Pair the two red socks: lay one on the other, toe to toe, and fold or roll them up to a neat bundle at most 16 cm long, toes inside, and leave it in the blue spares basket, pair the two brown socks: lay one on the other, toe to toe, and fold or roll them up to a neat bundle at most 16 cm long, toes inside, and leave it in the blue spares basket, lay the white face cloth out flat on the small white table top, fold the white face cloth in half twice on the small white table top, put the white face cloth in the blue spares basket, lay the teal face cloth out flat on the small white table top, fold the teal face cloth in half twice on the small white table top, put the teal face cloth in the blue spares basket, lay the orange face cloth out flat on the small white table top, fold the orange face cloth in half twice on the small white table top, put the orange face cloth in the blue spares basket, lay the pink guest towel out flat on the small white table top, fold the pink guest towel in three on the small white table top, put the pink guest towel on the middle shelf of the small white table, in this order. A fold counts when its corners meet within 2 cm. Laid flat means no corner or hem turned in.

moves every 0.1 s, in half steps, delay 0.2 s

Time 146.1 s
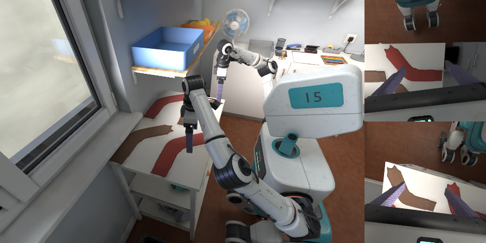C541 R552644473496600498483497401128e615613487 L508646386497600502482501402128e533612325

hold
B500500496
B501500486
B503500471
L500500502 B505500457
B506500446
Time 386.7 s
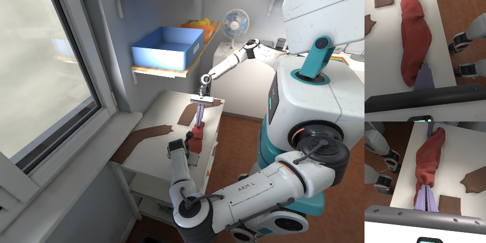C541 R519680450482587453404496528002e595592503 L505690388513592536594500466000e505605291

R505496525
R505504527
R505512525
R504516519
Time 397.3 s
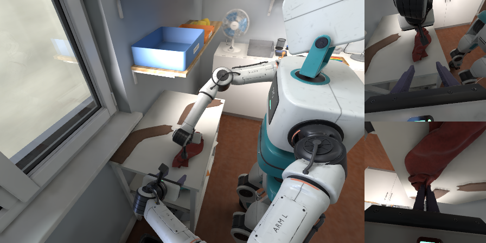C541 R510680426520564574403501525006e540595427 L491670360526567569594499466070e523604262

R495504487492500503500e499502510
R492508483490500503500e502506514
R492510479488500503500e502508514
R494508481488498503500e500502514
R498506486492498503500e499496508
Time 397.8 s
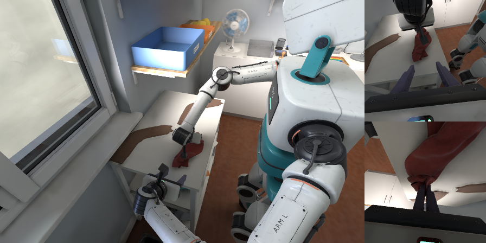C541 R509681423519568571403500525006e540596429 L491670360526567569594499466070e523604262

R497502494496500502500
hold
hold
hold
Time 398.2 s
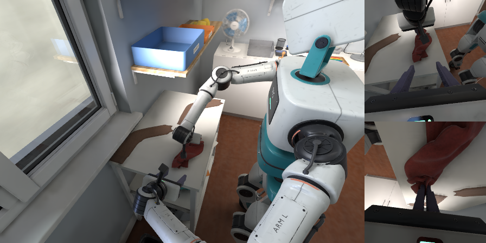C541 R508682421517573566403500525006e540596431 L491670360526567569594499466070e523604262

R500500500500500500519
hold
R498500500
hold
hold
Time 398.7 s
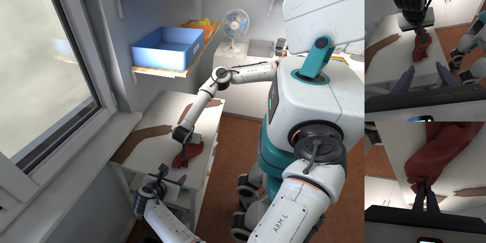C541 R508682420517573566403500525018e540596431 L491670360526567569594499466070e523604262

hold
R500500500500500500525
R500502498
hold
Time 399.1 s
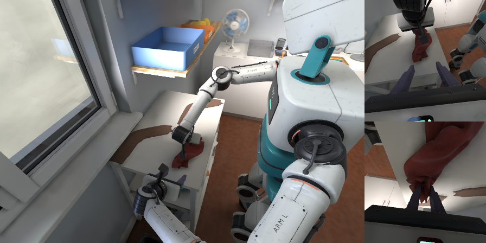C541 R508682420517573566403500525035e540596430 L491670360526567569594499466070e523604262

hold
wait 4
R499484494496500502503 L502502500
R497466490490500503509
R497454492481500506500 L502502500
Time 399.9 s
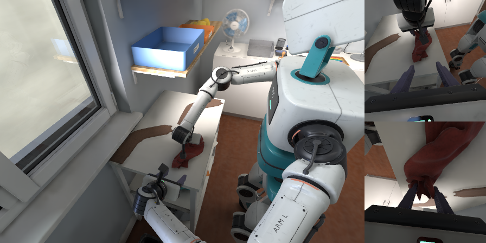C541 R508682420517573566403500525050e540596430 L491670360526567569594499466070e523604262

R502450498473500507513 L504502502500500500504
R507450513469502509500 L501500506498500502500
R513456526467502509504 L499498512494500503507
R517464532467500509500 L500496516492500503500
